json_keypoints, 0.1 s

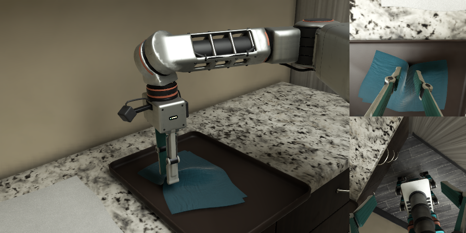R 418 29 1159, 0 0 -100, 0 -100 0, 144. L 298 655 969, 0 -1 -100, 84 54 0, 32. Camera -339 528 1376, 91 15 -39, 14 -99 -5
{"right": {"points": [417.6, 28.6, 1278.7, 417.7, 110.7, 1158.8, 417.7, -53.2, 1158.6]}, "left": {"points": [298.1, 655.3, 1088.9, 320.2, 668.6, 968.9, 276.2, 640.5, 969.0]}}

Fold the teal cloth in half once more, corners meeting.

{"right": {"points": [417.9, 28.8, 1278.6, 417.8, 110.8, 1158.6, 417.9, -53.2, 1158.6]}, "left": {"points": [295.4, 659.6, 1069.1, 310.2, 668.4, 949.0, 280.6, 649.4, 949.1]}}
